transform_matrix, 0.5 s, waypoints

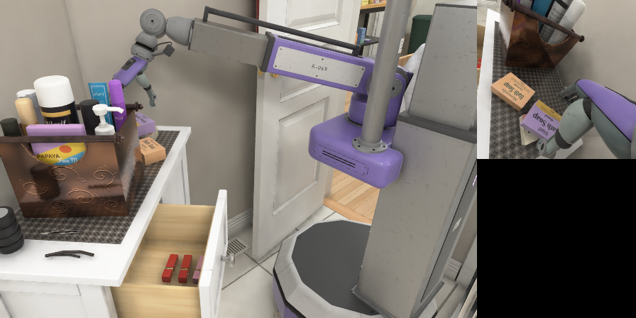R 434 604 903, 0 -9 -100, 1 100 -9, 86, tips 15 -3 122, 21 98 121, 4 98 123, -13 99 119, -28 97 101. Camera -436 978 1245, 66 -57 -49, -65 -76 0
matrix: -1.000 0.009 -0.003 0.434 0.009 0.996 -0.086 0.604 0.002 -0.086 -0.996 0.903; gripper: 0.086; thumb: 0.015 -0.003 0.122; index: 0.021 0.098 0.121; middle: 0.004 0.098 0.123; ring: -0.013 0.099 0.119; little: -0.028 0.097 0.101

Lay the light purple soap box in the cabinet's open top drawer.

matrix: -1.000 0.009 -0.001 0.431 0.009 0.996 -0.086 0.604 0.000 -0.086 -0.996 0.873; gripper: 0.075; thumb: 0.015 0.003 0.122; index: 0.021 0.093 0.122; middle: 0.004 0.094 0.123; ring: -0.013 0.091 0.119; little: -0.028 0.092 0.103
